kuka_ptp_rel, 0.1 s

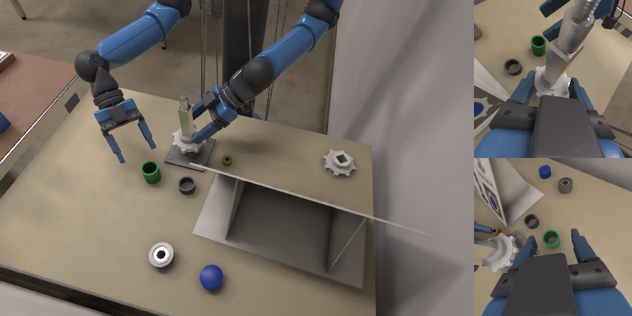R joints 28 -8 100 48 -73 -72, 490 -253 100, 62 47 -62, 61 -80 0, 70. L joints -34 -6 100 32 -54 -43, 405 -122 104, 28 -71 -65, -93 -37 1, 70. Torso joints 743. Base. Camera 886 -16 689, -56 2 -83, -5 100 6

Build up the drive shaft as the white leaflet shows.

R: PTP_REL {A1 -1.70, A2 -0.47, A3 -0.30, A4 -1.41, A5 2.48, A6 2.06}
L: PTP_REL {A1 2.74, A2 -1.82, A3 3.17, A4 0.86, A5 -2.79, A6 -1.04}
